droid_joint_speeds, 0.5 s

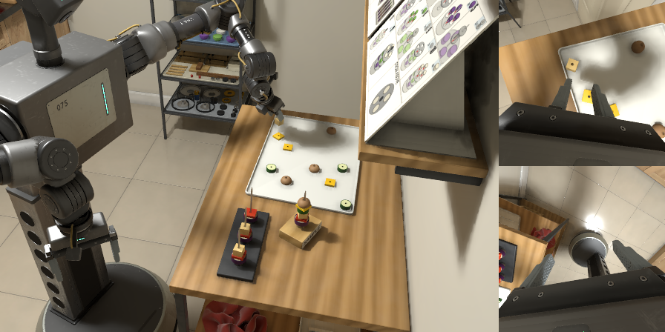R joints 131 47 -119 133 -73 21 -153, 402 -310 224, 0 0 -100, -57 -82 0, 110. L joints 119 70 -143 114 -78 -30 27, 405 622 82, 14 52 -84, 96 -27 0, 37. Torso joints 780. Base. Camera 1005 -741 1053, -35 69 -63, 88 48 3

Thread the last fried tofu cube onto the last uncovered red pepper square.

[0.00, 0.00, 0.00, 0.00, 0.00, 0.00, 0.00, 0.00, -0.36, 0.19, 0.37, -0.33, 0.07, -0.07, -0.28, 0.66, -0.002, 0.000, 0.000, 0.000]
